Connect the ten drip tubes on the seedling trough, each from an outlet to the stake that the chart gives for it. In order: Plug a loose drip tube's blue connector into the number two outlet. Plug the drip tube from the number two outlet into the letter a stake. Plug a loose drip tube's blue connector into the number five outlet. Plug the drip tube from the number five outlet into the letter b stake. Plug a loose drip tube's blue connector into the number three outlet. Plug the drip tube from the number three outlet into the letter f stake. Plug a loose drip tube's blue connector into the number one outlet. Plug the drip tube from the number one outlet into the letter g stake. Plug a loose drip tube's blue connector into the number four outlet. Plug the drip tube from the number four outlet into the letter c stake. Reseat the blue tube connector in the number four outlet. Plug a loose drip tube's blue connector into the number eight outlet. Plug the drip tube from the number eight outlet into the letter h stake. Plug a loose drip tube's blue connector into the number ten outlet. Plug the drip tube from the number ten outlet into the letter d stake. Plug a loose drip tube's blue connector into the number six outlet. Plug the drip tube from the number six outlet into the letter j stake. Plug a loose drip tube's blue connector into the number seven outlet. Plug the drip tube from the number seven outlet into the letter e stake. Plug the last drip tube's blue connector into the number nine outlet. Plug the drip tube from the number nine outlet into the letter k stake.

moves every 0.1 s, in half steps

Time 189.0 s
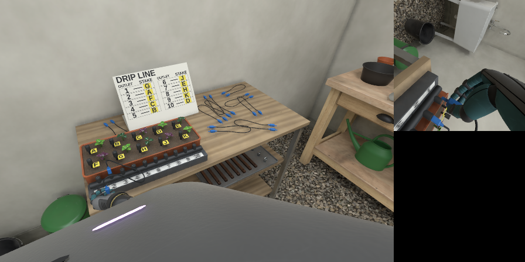C539 R426645351477545586404502473008t513527604i518547606m503548605e498573269

R501442502e498442499
R501440502e500442500
R502446501e496444499
R502458501e484450496
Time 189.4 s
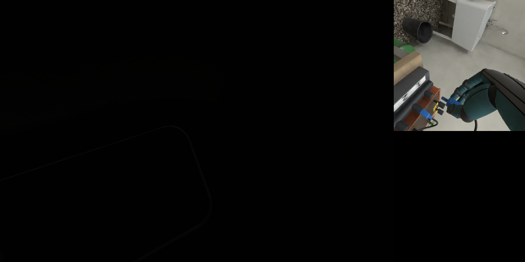C539 R426636351477545586404502473008t513527604i518547606m503548605e498564269

R502474501
hold
hold
hold
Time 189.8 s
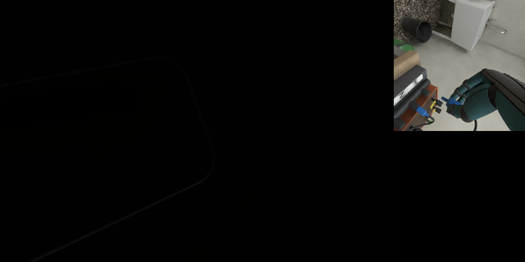C539 R426634351477545586404502473008t513527604i518547606m503548605e496560268

hold
hold
hold
hold
